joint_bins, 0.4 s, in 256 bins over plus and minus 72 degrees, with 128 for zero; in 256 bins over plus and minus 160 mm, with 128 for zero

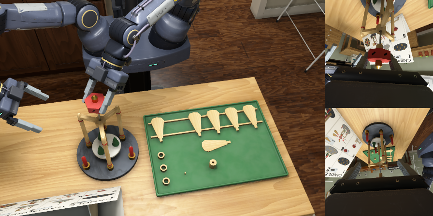R joints 56 50 75 59 -24 93 -80, 537 -333 256, 9 70 -70, -99 12 -1, 110. L joints -27 42 20 76 -38 36 14, 562 -168 296, 50 -50 -70, 71 71 0, 56. Torso joints 530. Base. Camera 1182 -77 1082, -59 10 -80, 16 99 1

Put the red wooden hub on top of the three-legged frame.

128 128 128 128 128 128 128 254 128 128 127 130 127 126 129 101 128 128 128 128
